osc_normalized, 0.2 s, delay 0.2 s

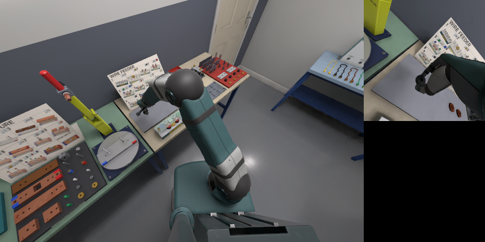R 524 411 135, 1 0 -100, 76 65 1, 13, tips 15 27 124, 16 65 125, 6 44 63. Base. Head -2 57. Camera 10 171 804, 54 -1 -84, -3 -100 0

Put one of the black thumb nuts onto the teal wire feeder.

[-0.218, -0.185, -0.004, 0.000, 0.000, 0.000, 1.00, 0.000, 0.000, 0.000, 0.000, 0.000, 0.000, 0.000, 0.000, 0.000, 0.000, 0.000, 0.000, 0.000, 0.000]
